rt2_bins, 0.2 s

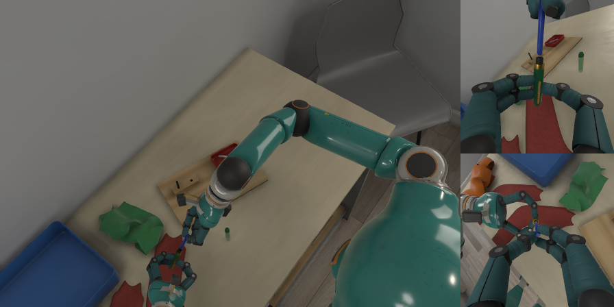R 507 108 974, 30 44 -85, 58 -79 -21, 0, tips 0 -7 145, 12 8 147, -12 3 145. L 539 153 891, 41 -85 -34, -88 -27 -40, 7, tips 0 13 129, 12 -11 130, -12 -11 130. Base. Camera 182 417 2010, 29 -46 -84, -88 -48 -4

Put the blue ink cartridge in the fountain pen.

0 128 129 127 128 128 128 255 128 128 128 128 128 128 128 128 128 128 128 128 128 128 128 255 128 128 128 128 128 128 128 128 128 128 128 128
